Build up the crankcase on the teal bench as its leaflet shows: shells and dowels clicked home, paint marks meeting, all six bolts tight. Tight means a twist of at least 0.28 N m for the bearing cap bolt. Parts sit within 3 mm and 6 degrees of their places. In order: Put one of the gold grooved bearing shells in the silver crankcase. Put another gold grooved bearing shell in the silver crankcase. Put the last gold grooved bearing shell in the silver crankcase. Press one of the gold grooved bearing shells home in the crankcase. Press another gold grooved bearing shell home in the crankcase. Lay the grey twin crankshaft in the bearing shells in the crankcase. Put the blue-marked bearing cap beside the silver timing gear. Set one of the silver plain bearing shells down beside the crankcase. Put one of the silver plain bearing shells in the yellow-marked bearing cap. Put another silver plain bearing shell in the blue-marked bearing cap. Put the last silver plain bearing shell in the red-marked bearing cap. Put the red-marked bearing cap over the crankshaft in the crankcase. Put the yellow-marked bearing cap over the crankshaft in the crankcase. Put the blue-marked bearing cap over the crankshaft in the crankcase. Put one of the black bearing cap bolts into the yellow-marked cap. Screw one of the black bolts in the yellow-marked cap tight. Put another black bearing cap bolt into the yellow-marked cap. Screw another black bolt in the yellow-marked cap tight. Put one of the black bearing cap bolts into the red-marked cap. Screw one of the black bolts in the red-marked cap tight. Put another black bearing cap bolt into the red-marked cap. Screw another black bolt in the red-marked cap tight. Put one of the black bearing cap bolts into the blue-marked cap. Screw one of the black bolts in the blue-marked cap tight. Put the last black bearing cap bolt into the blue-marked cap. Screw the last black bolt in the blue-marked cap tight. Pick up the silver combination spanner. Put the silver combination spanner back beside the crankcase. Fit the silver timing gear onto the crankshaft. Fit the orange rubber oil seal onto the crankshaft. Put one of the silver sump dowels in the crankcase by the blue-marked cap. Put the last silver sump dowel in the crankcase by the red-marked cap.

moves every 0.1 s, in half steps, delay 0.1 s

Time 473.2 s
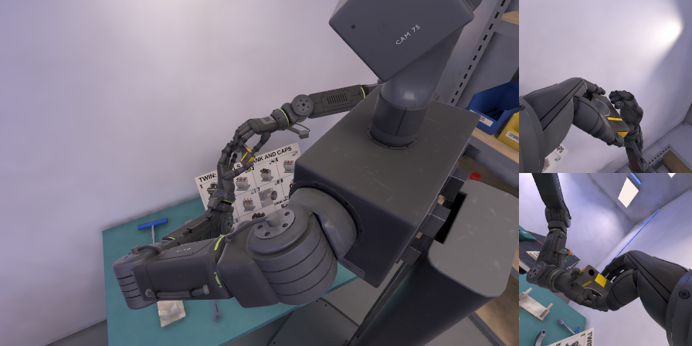C546 R480633402440574469436432464039t513514604i518565605m503565605r490566602l477568592e592613440 L476635399573446541556514418081t510504604i518411604m503403603r489405599l477416588e438623305

hold
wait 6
Rt500503500i500497500m500497500r500497500l500498500
Rt500509500i500491500m500491500r500491500l500492500
Rt500512500i500488500m500488500r500488500l500489500
Rt500511500i500488500m500488500r500488500l500489500
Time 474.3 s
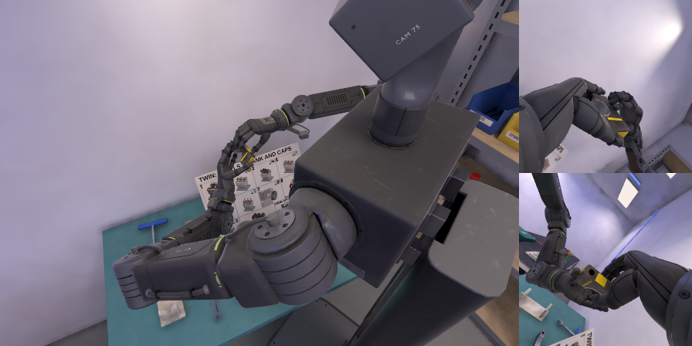C546 R479633402440573468436432464032t513517605i518562605m503562605r490563602l477565592e592613440 L476635399573446541556514418081t510504604i518411604m503403603r489405599l477416588e438623305

Rt500503499i500498499m500499499r500494500
Rt501512496i500495498m500499498r500498499
Rt503525489i499489495m500496497r500496498
Rt504531485i499484494m500492497r500494498
Rt503528486r500495498l500497499
